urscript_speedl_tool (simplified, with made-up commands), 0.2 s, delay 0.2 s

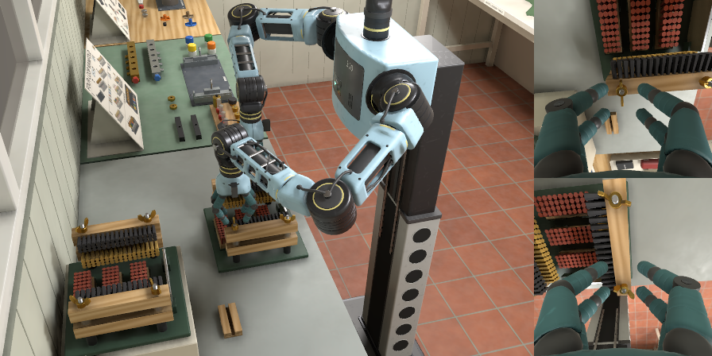R -53 931 1367, -1 100 0, -16 0 99, 34, tips 19 -26 131, 19 25 131, -19 25 131, -19 -25 131. L -91 938 1130, 1 100 1, 99 -1 14, 34, tips 19 25 131, 19 -26 131, -19 -25 131, -19 26 131. Base. Camera 1115, -1 59 81, 100 1 0

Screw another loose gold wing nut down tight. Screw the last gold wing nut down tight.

right: speedl(in_tool([-0.059, -0.037, 0.017, -0.01, 0.04, -1.81]), a=5)
right: rq_move(175)
right: set_thumb([0.000, 0.000, 0.000])
right: set_index([0.000, 0.000, 0.000])
right: set_middle([0.000, 0.000, 0.000])
right: set_ring([0.000, 0.000, 0.000])
left: speedl(in_tool([-0.002, 0.001, 0.002, 0.00, 0.00, 0.00]), a=5)
left: rq_move(175)
left: set_thumb([0.000, 0.000, 0.000])
left: set_index([0.000, 0.000, 0.000])
left: set_middle([0.000, 0.000, 0.000])
left: set_ring([0.000, 0.000, 0.000])
set_base([0.000, 0.000, 0.00])
